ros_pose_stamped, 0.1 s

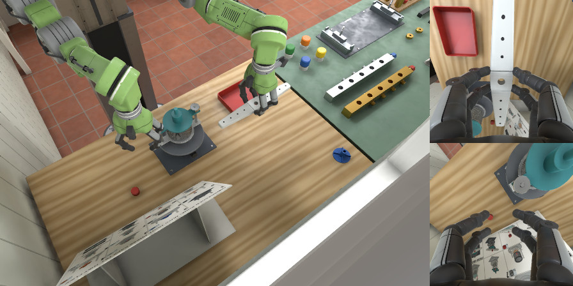R 546 -135 198, -5 1 -100, 55 84 -2, 39, tips 18 -28 146, 18 27 146, -18 28 146, -18 -28 146. L 623 210 193, -1 0 -100, 100 0 -1, 34, tips 18 25 146, 18 -25 146, -18 -25 146, -18 25 146. Base. Camera 1017 -221 901, -42 30 -85, 58 81 0
right_pose: {position: {x: 0.5462, y: -0.1351, z: 0.1978}, orientation: {x: -0.285, y: -0.958, z: 0.002, w: 0.023}}
right_gripper: {position: 0.0389}
right_thumb: {thumb_x: 0.0180, thumb_y: -0.0275, thumb_z: 0.1462}
right_index: {index_x: 0.0184, index_y: 0.0274, index_z: 0.1464}
right_middle: {middle_x: -0.0184, middle_y: 0.0275, middle_z: 0.1463}
right_ring: {ring_x: -0.0184, ring_y: -0.0278, ring_z: 0.1464}
left_pose: {position: {x: 0.6228, y: 0.2100, z: 0.1931}, orientation: {x: -0.709, y: -0.705, z: 0.002, w: 0.004}}
left_gripper: {position: 0.0340}
left_thumb: {thumb_x: 0.0184, thumb_y: 0.0250, thumb_z: 0.1457}
left_index: {index_x: 0.0184, index_y: -0.0250, index_z: 0.1460}
left_middle: {middle_x: -0.0184, middle_y: -0.0250, middle_z: 0.1461}
left_ring: {ring_x: -0.0184, ring_y: 0.0250, ring_z: 0.1461}
base: {forward: 0.0000, left: 0.0000, turn_left: 0.000}

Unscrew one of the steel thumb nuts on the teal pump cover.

right_pose: {position: {x: 0.5367, y: -0.1177, z: 0.2071}, orientation: {x: -0.479, y: -0.878, z: 0.001, w: 0.018}}
right_gripper: {position: 0.0391}
right_index: {index_x: 0.0184, index_y: 0.0275, index_z: 0.1463}
right_middle: {middle_x: -0.0184, middle_y: 0.0280, middle_z: 0.1461}
right_ring: {ring_x: -0.0184, ring_y: -0.0282, ring_z: 0.1461}
left_pose: {position: {x: 0.6233, y: 0.2112, z: 0.1383}, orientation: {x: -0.708, y: -0.706, z: -0.003, w: 0.001}}
left_gripper: {position: 0.0194}
left_thumb: {thumb_x: 0.0184, thumb_y: 0.0089, thumb_z: 0.1398}
left_index: {index_x: 0.0184, index_y: 0.0003, index_z: 0.1362}
left_middle: {middle_x: -0.0184, middle_y: 0.0005, middle_z: 0.1361}
left_ring: {ring_x: -0.0184, ring_y: -0.0001, ring_z: 0.1371}
base: {forward: -0.0001, left: 0.0001, turn_left: 0.000}
